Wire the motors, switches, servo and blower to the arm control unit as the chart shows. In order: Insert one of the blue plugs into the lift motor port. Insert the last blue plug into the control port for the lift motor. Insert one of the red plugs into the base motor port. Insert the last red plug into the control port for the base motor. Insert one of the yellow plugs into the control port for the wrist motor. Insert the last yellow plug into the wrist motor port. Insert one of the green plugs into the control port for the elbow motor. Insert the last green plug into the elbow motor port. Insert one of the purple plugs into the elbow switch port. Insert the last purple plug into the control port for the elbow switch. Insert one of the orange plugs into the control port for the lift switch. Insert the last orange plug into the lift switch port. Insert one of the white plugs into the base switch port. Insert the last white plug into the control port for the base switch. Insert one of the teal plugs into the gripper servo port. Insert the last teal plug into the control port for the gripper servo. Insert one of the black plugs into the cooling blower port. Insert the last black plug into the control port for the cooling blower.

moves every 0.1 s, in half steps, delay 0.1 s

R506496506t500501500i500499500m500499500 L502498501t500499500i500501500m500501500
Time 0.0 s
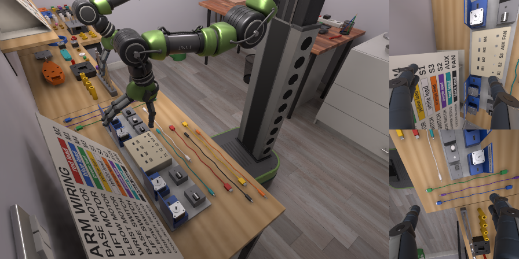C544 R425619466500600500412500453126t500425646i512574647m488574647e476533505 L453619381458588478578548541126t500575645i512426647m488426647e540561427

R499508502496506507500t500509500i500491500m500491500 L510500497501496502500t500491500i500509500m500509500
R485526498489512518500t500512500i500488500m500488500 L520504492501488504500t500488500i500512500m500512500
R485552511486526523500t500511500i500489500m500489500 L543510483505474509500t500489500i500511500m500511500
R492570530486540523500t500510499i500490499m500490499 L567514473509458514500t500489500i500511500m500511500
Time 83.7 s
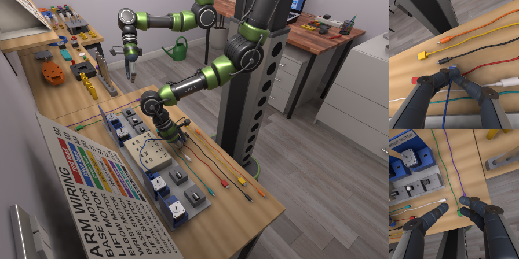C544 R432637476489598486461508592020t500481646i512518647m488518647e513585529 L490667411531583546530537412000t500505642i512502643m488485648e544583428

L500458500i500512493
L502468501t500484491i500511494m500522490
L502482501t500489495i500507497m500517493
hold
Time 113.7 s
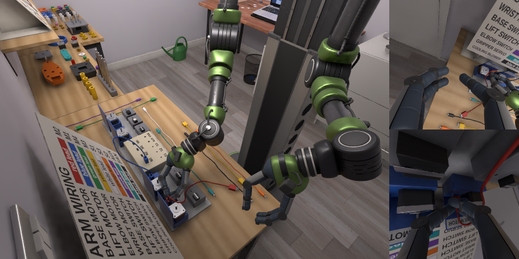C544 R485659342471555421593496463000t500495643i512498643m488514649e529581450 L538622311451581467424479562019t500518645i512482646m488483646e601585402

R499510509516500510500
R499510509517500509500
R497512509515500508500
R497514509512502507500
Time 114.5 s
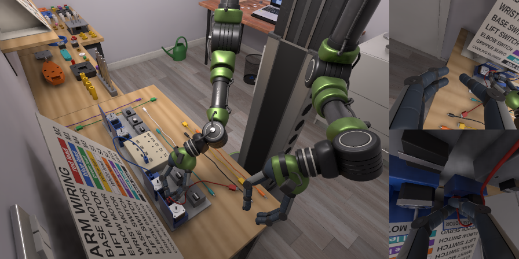C544 R485659342467560427593506463000t500496643i512498643m488515649e529580448 L538622311451581467424479562019t500518645i512482646m488483646e601585402

hold
hold
R492508515
R491504517
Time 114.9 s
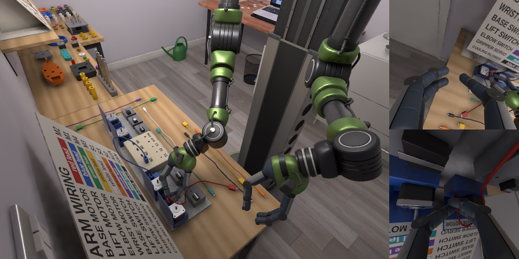C544 R485659342467560427593506463000t500496643i512498643m488515649e529580448 L538622311451581467424479562019t500518645i512482646m488483646e601585402

hold
R492506515
R493512512
R495518510
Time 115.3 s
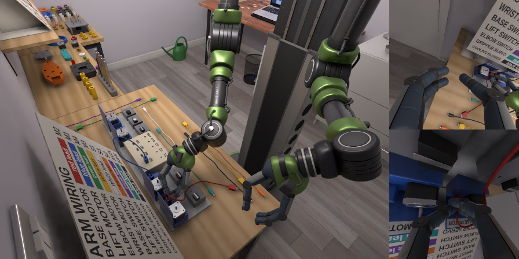C544 R484659343467560427593506463000t500497642i512498643m488515649e529580449 L538622311451581467424479562019t500518645i512482646m488483646e601585402

R495520510
R495524510
hold
hold
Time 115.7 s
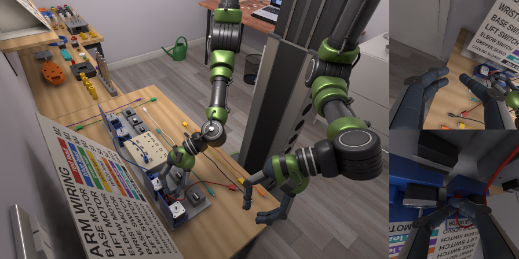C544 R484659343466559427593506463000t500497642i512498643m488515649e529580448 L538622311451580467424479562019t500518645i512482646m488483646e601585402

hold
R498510507502500499500
R499502504500500500500t500518488m500473487
R501500502t500511493i500495496m500479490
R501498502500500500500t500496500i500508501m500492495
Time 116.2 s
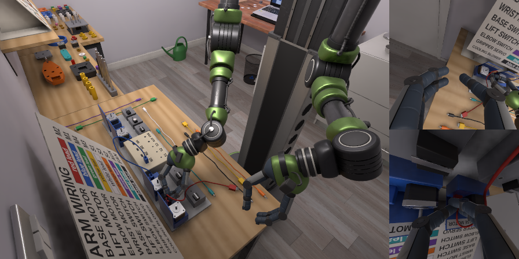C544 R484659343467559426593506463000t500497642i512499643m488515649e529580449 L538622311451581467424479562019t500518645i512482646m488483646e601585402

Rt500486503i500517503m500501497
Rt500485504i500517504m500503498
Rt500488503i500516504
Rt500492502i500511503m500501499
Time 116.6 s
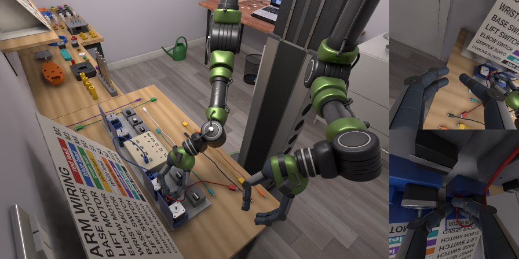C544 R484659343467559426593506463013t500485645i512514646m488517647e529580449 L538622311451581467424479562019t500518645i512482646m488483646e601585402

R497500503t500493501i500504501
hold
R498494507t500494501
R499484511t500494501m500500501
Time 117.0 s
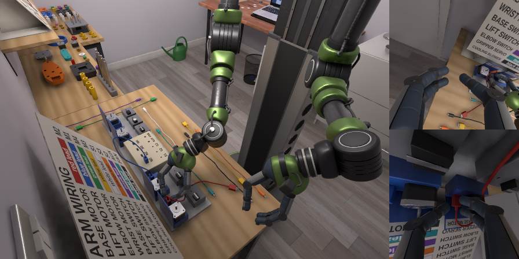C544 R485659343466559427592506462018t500483645i512518647m488518646e529580449 L538622311451581467424479562019t500518645i512482646m488483646e601585402

R502468520498500499500
R508454527497502497500t500493501i500503500m500503501
R517442535495506491500t500497500m500503500
R526434538490512482500t500500499
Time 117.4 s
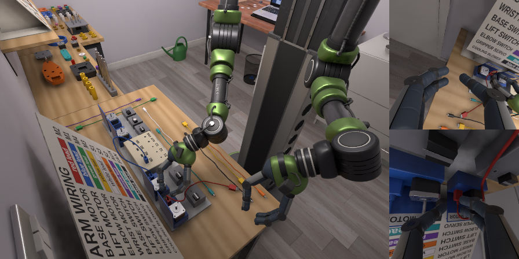C544 R485653346466559426592505461026t500476646i512519647m488519647e531583459 L538622311451581467424479562019t500518645i512482646m488483646e601585402

R532436536484518469500
R537446533481524458500t500502500
R544458526480528448500
R551470524482530441500
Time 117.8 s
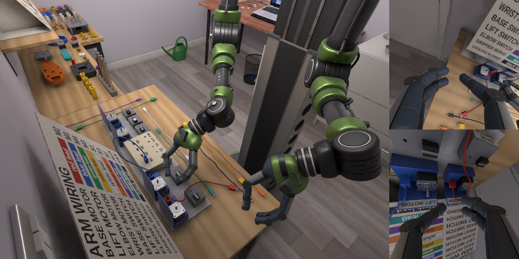C544 R492642352470558424584478450026t500477646i512521647m488521647e532585469 L538622311451581467424479562019t500518645i512482646m488483646e601585402

R555482523486530435500
R560490524490528434500
R562498525496526432500
R566502526500524431500
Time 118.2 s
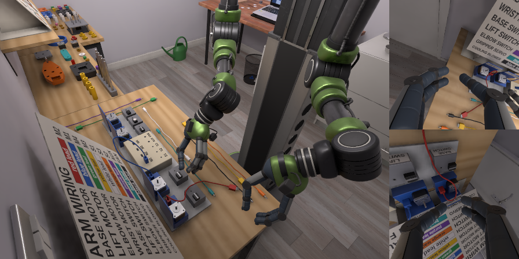C544 R501640356478562424562449440026t500478646i512521647m488521647e533585473 L538622311451581467424479562019t500518645i512482646m488483646e601585402

R572504524504522430500
R574504523506520429500
R572512522512518429500
R566524517519516432500
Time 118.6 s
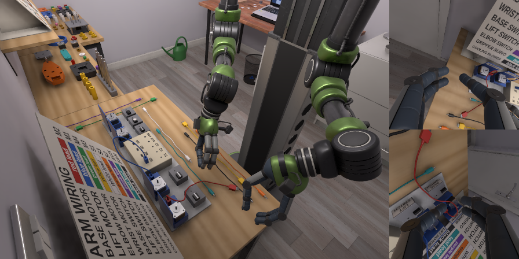C544 R514640360496568427526430433026t500478646i512521647m488521647e533586474 L538622311451581467424479562019t500518645i512482646m488483646e601585402

R557540514526516434500
R546550513531516436500
R538552514535518437500
R533546513535518437500
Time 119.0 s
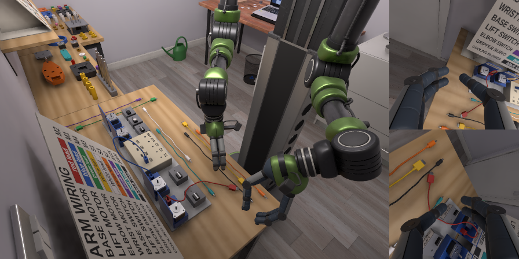C544 R525648362518576437491438422026t500478646i512521647m488521647e530585466 L538622311451581467424479562019t500518645i512482646m488483646e601585402

R530538510534516439500
R526532509529514445500
R521528506524512457500
R514526506517508468500
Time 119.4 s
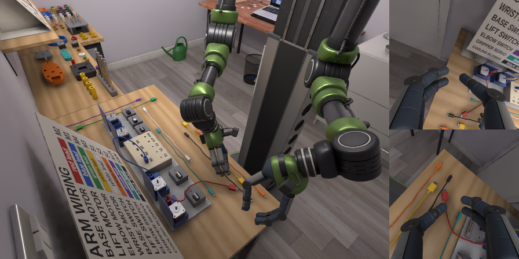C544 R531656364542576450462465414026t500478646i512521647m488521647e526582456 L538622311451581467424479562019t500518645i512482646m488483646e601585402

R507524504509504481500
R503520503503502491500
R501514504
hold
